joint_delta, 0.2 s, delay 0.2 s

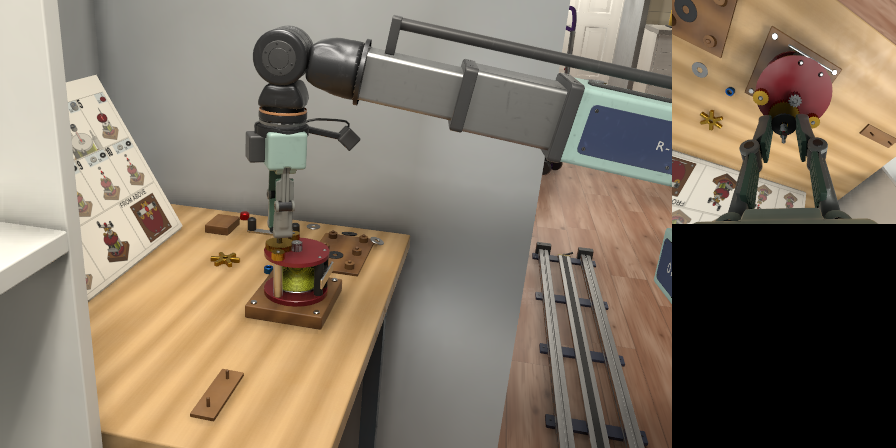R joints 2 99 103 103 1 -98 156, 710 -15 124, 1 1 -100, -39 92 0, 26. Torso joints 620. Base. Camera 557 847 466, 8 -93 -36, -99 -10 4

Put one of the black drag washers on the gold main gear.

R501490499499500509499494 B500500500
